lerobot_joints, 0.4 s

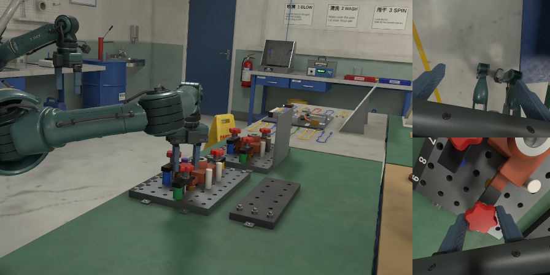R joints 108 49 -105 88 -78 90 151, 507 -277 104, 0 0 -100, 93 -38 0, 47. L joints 113 46 -79 96 -69 115 -124, 425 225 264, 0 0 -100, 0 -100 0, 110. Torso joints 271. Base. Camera -293 -1078 467, 72 65 -24, 68 -73 7
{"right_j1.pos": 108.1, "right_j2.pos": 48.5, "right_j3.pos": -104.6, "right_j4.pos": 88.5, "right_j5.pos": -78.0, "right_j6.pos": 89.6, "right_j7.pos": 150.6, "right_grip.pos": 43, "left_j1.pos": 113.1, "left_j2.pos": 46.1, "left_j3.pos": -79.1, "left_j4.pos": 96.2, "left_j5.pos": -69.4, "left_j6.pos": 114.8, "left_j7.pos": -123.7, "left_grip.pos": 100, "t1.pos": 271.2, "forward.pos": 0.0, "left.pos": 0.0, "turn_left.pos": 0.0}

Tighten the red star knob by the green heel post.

{"right_j1.pos": 109.3, "right_j2.pos": 48.4, "right_j3.pos": -106.2, "right_j4.pos": 88.5, "right_j5.pos": -77.2, "right_j6.pos": 88.8, "right_j7.pos": 151.6, "right_grip.pos": 57, "left_j1.pos": 113.0, "left_j2.pos": 46.2, "left_j3.pos": -79.1, "left_j4.pos": 96.3, "left_j5.pos": -69.4, "left_j6.pos": 114.8, "left_j7.pos": -123.7, "left_grip.pos": 100, "t1.pos": 271.3, "forward.pos": 0.0, "left.pos": 0.0, "turn_left.pos": 0.0}
